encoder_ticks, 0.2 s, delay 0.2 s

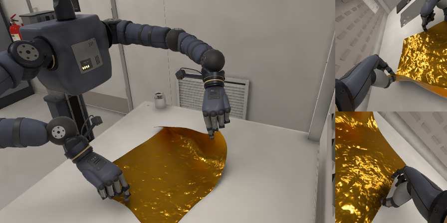R joints 38 78 -54 120 -133 53 -133, 484 -341 865, 1 1 -100, 100 5 1, 48, tips 19 4 124, 15 90 125, 6 44 75, -10 40 66, -21 39 60. L joints 85 5 -86 50 102 -48 -34, 678 -94 960, 14 -10 -99, -33 93 -14, 0, tips 16 -40 124, 16 -54 125, 6 -45 62, -10 -43 56, -22 -42 51. Torso joints 668. Camera 884 -657 1381, -46 74 -49, 87 49 -8
2477,2931,1439,3410,537,2657,540,48,19,4,124,15,90,125,6,44,75,-10,40,66,-21,39,60,3017,2103,1070,2621,3210,1506,1662,0,16,-40,124,16,-54,125,6,-45,62,-10,-43,56,-22,-42,51,668

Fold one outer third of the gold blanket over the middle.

2470,2932,1435,3405,528,2644,541,47,15,5,125,15,90,126,6,44,75,-10,40,66,-20,39,60,3020,2088,1063,2611,3197,1518,1672,0,20,-71,107,23,-24,107,6,-45,63,-10,-43,56,-21,-42,51,668
